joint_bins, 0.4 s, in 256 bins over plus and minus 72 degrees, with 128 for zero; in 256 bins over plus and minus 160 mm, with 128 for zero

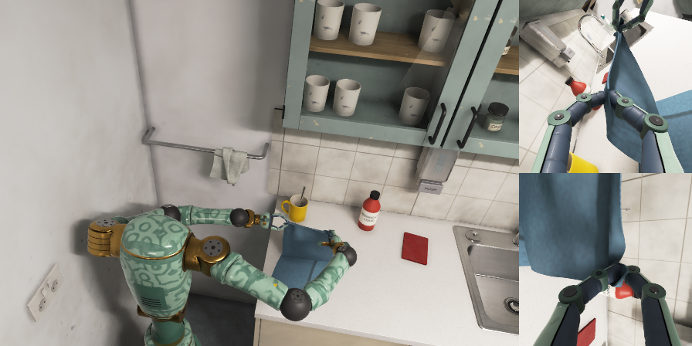R joints 101 118 -100 90 142 -49 -62, 287 -519 223, 85 26 -45, 46 4 89, 0, tips 0 7 93, 0 9 98. L joints 66 -18 -83 71 36 -10 70, 319 -364 223, 13 -99 -7, -70 -5 -71, 0, tips 0 6 97, 0 -3 95. Torso joints 477. Camera -732 -383 1307, 77 9 -64, 16 -99 5

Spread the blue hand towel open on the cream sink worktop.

120 105 147 112 119 117 154 1 128 128 128 128 128 128 149 128 128 116 151 133 138 1 128 128 128 128 128 128 128
